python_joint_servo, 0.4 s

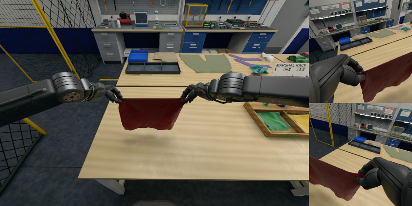R joints 121 58 -124 125 -114 37 -89, 498 -126 288, 0 50 -86, 100 0 0, 0, tips 12 38 102, 17 46 105, 3 47 104, -10 42 102, -23 44 92. L joints 87 67 -84 124 69 -52 75, 497 154 287, 0 -50 -87, -100 0 0, 0, tips 13 -38 102, 18 -48 104, 4 -48 104, -11 -44 102, -23 -46 91. Torso joints 765. Base. Head 0 45. Camera 135 0 637, 71 0 -71, 0 -100 0
right.servo_j([2.113, 1.015, -2.169, 2.181, -1.992, 0.648, -1.547])
right.gripper.move(0.000)
right.move_thumb(0.012, 0.038, 0.102)
right.move_index(0.017, 0.046, 0.105)
right.move_middle(0.003, 0.047, 0.104)
right.move_ring(-0.010, 0.042, 0.102)
right.move_little(-0.023, 0.044, 0.092)
left.servo_j([1.513, 1.171, -1.467, 2.173, 1.201, -0.900, 1.301])
left.gripper.move(0.000)
left.move_thumb(0.013, -0.038, 0.102)
left.move_index(0.018, -0.048, 0.104)
left.move_middle(0.004, -0.048, 0.104)
left.move_ring(-0.011, -0.044, 0.102)
left.move_little(-0.023, -0.046, 0.091)
torso.move(0.765)
base.move(0.000, 0.000, 0.000)
head.move(-0.001, 0.786)

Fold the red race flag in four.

right.servo_j([2.113, 1.015, -2.169, 2.180, -1.991, 0.648, -1.548])
right.move_thumb(0.014, 0.043, 0.100)
right.move_index(0.018, 0.042, 0.104)
right.move_middle(0.003, 0.045, 0.103)
right.move_ring(-0.010, 0.043, 0.102)
right.move_little(-0.023, 0.045, 0.092)
left.servo_j([1.514, 1.172, -1.468, 2.173, 1.202, -0.899, 1.300])
left.move_thumb(0.014, -0.044, 0.100)
left.move_index(0.017, -0.043, 0.103)
left.move_middle(0.004, -0.047, 0.104)
left.move_ring(-0.011, -0.045, 0.102)
left.move_little(-0.023, -0.047, 0.091)
